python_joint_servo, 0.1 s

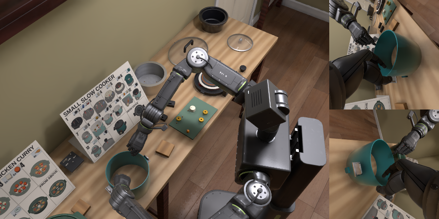R joints 111 24 -120 98 93 -25 -18, 558 16 142, 42 -3 -91, 8 100 0, 16, tips 13 19 104, 13 60 106, 5 36 62, -8 33 56, -18 33 50. L joints 100 56 -106 94 123 -46 -79, 571 199 142, 42 -3 -91, 7 100 0, 16, tips 13 -19 105, 13 -59 105, 5 -37 63, -8 -34 56, -17 -33 50. Torso joints 729. Base. Camera 281 700 1399, 12 -59 -80, -98 -20 0
right.servo_j([1.944, 0.422, -2.093, 1.713, 1.622, -0.440, -0.313])
right.gripper.move(0.016)
right.move_thumb(0.013, 0.019, 0.104)
right.move_index(0.013, 0.060, 0.106)
right.move_middle(0.005, 0.036, 0.062)
right.move_ring(-0.008, 0.033, 0.056)
right.move_little(-0.018, 0.033, 0.050)
left.servo_j([1.746, 0.977, -1.846, 1.634, 2.140, -0.798, -1.380])
left.gripper.move(0.016)
left.move_thumb(0.013, -0.019, 0.105)
left.move_index(0.013, -0.059, 0.105)
left.move_middle(0.005, -0.037, 0.063)
left.move_ring(-0.008, -0.034, 0.056)
left.move_little(-0.017, -0.033, 0.050)
torso.move(0.729)
base.move(0.000, 0.000, 0.000)

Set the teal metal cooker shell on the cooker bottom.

right.servo_j([1.922, 0.412, -2.121, 1.711, 1.576, -0.404, -0.285])
right.move_thumb(0.012, 0.019, 0.104)
left.servo_j([1.709, 0.976, -1.850, 1.635, 2.130, -0.764, -1.397])
left.move_index(0.013, -0.058, 0.105)
left.move_ring(-0.008, -0.034, 0.055)
left.move_little(-0.018, -0.033, 0.050)
torso.move(0.731)
